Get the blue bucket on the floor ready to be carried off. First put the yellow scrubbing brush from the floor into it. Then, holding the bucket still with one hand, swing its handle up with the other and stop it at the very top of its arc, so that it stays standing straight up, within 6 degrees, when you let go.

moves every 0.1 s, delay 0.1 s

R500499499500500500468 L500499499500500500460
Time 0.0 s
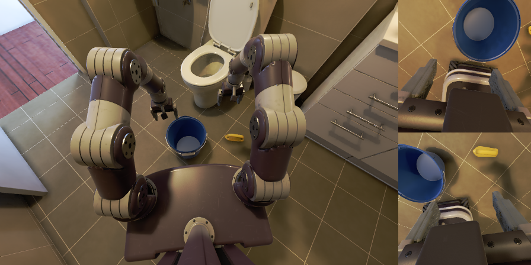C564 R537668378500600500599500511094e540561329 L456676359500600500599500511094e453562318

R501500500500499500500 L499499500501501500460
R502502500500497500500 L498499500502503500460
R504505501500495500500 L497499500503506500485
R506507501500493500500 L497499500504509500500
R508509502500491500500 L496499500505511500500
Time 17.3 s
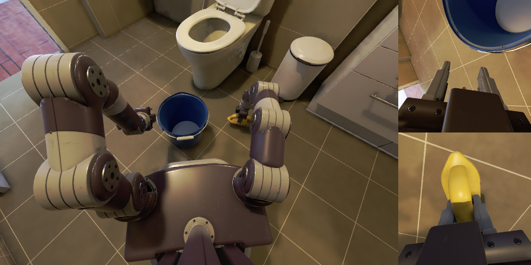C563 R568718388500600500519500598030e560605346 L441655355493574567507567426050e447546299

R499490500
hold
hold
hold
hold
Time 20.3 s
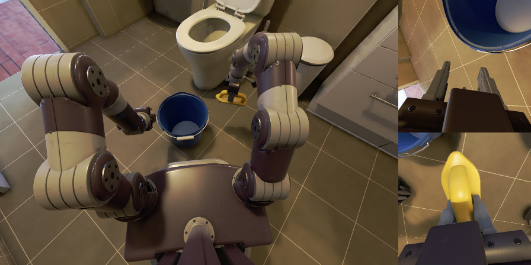C563 R539656382501600501529499596030e542555328 L441655355493574567507567426050e447546299

R471492495
R470494495500501500500
R469494495
R469496496500501501500
R469498496500501501500
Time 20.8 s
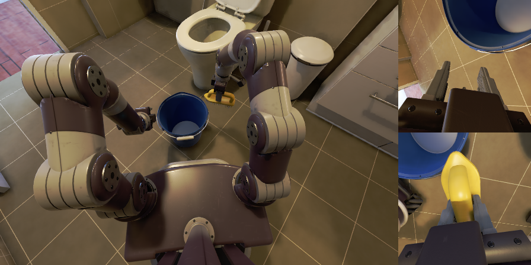C563 R523653380501600501531499595030e533553326 L441655355493574567507567426050e447546299

R470498495
R470497495500501500500
R469497495500502500500
R469500494
R470501494500501501500
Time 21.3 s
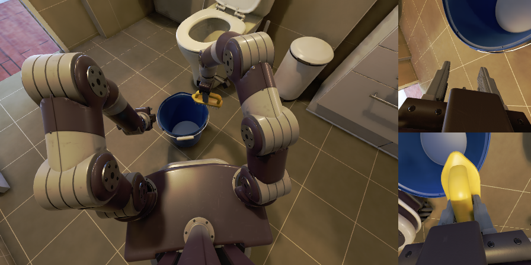C563 R507653377501600500533499594030e525554325 L441655355493574567507567426050e447546299

R470501495500501501500
R469502495
R470504495500501500500
R470506494500502501500
R470508494
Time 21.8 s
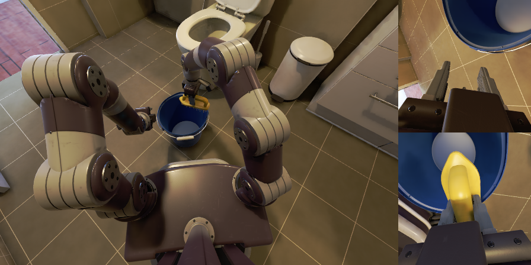C563 R491655375501600500535500594030e516558324 L441655355493574567507567426050e447546299

R471513495
R474517495500501500500
R479521496
R483525497501501501500
R489527498501501501500
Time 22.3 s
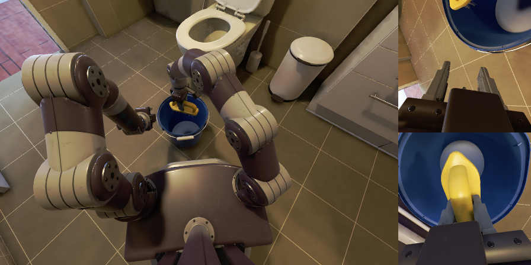C563 R478665373501600500537500593030e508566326 L441655355493574567507567426050e447546299

R494528499500502500500
R498528499
R500529499
R500529500501501501500
R500529500
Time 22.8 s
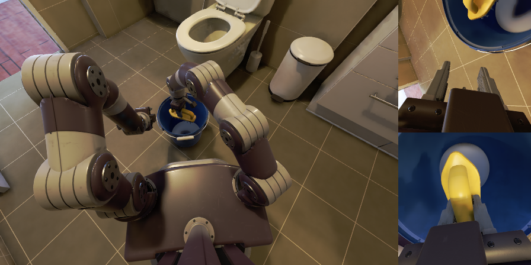C563 R476681372501600500539500592030e505577330 L441655355493574567507567426050e447546299

R500529500501502500500
R500529500
R500530499500501500500
R500530500500501501500
R500531500
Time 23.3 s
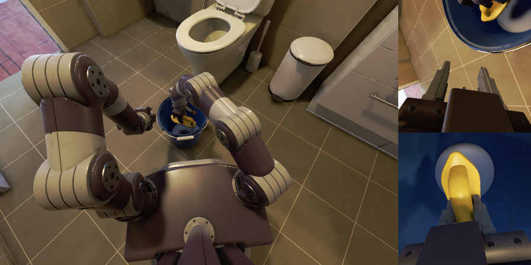C563 R476698372501600500541500591030e503590333 L441655355493574567507567426050e447546299

R500531501501501500500
R500530500501502500500
R501529500
R501529500
R501528501500501500500
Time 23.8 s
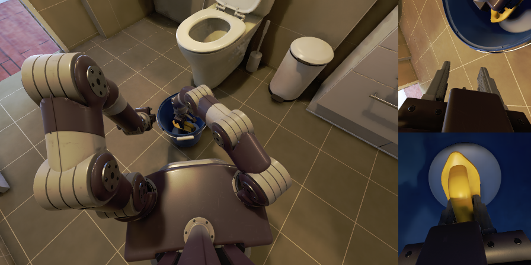C563 R476714372501600500543500590030e502605334 L441655355493574567507567426050e447546299

R501525501
R501521501501501501500
R500515500
R500510500
R500505500
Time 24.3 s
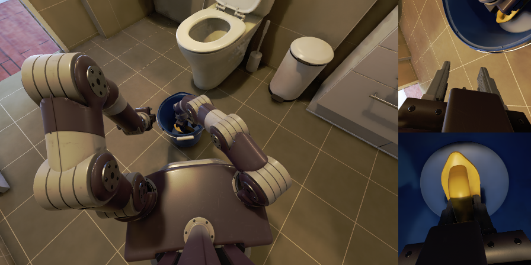C563 R477725373500600500544499590030e502616334 L441655355494574567507567426050e447546299

hold
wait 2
R500499500
R500501500
R500502500
R500503500
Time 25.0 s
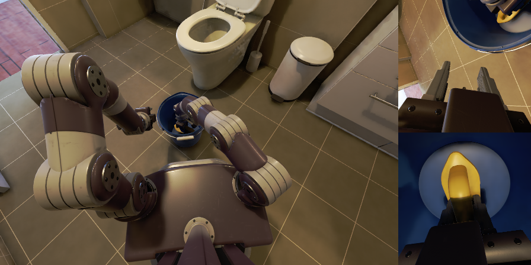C563 R477726373500600500544499590030e502617334 L441655355494574567507567426050e447546299

R500502500
R500502499
R500502499
R500503500
R500502500
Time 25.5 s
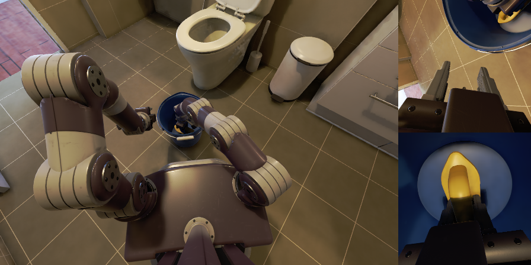C563 R477728373500600500544499590030e502619334 L441655355494574567507567426050e447546299

R500502500
R500502500
R500502500
R500499499
hold
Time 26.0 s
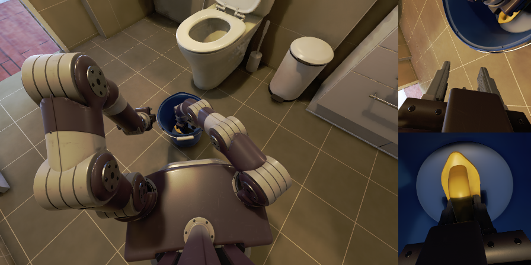C563 R476729373500600501544499590030e502620334 L441655355493574567507567426050e447546299

hold
hold
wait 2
R500499500500500500520
hold
hold
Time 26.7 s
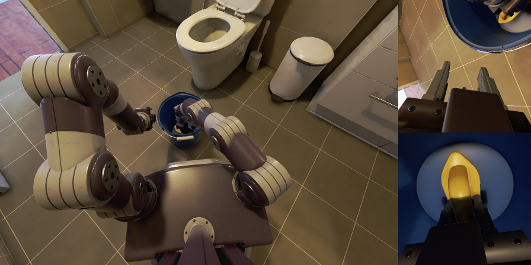C563 R476729373500600501544499590050e502620334 L441655355494574567507567426050e447546299

hold
R501496500
R501491500
R500484500
R500477500
